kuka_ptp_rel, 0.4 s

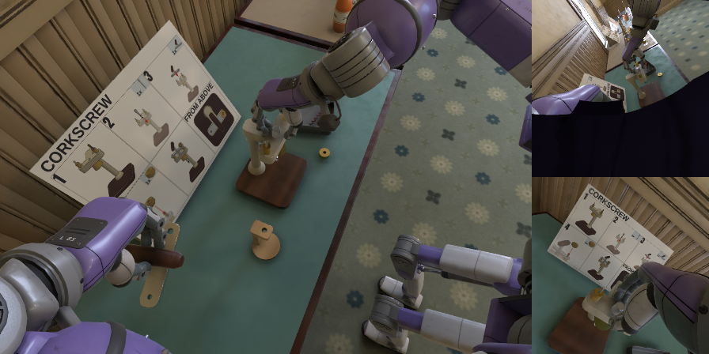R joints 137 25 -89 107 -115 86 -100, 547 5 208, 3 0 -100, 100 6 3, 29, tips 15 25 124, 24 69 125, 7 70 125, -10 40 66. L joints 128 49 -48 61 102 -108 -48, 560 321 322, 0 0 -100, -35 94 0, 16, tips 15 -31 124, 24 -62 125, 6 -62 125, -10 -43 56. Torso joints 305. Camera 375 329 702, 25 -40 -88, -87 -48 -3

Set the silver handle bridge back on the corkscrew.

R: PTP_REL {A1 2.65, A2 -0.13, A3 1.08, A4 -1.77, A5 3.08, A6 0.70, A7 -2.01}
R: GRIP(30.5)
R: SET_thumb({thumb_x -0.2, thumb_y -1.1, thumb_z 0.0})
R: SET_index({index_x -1.0, index_y 0.9, index_z 0.0})
L: PTP_REL {A1 -0.06, A2 0.01, A3 0.00, A4 0.04, A5 0.01, A6 0.04, A7 0.01}
L: GRIP(1.1)
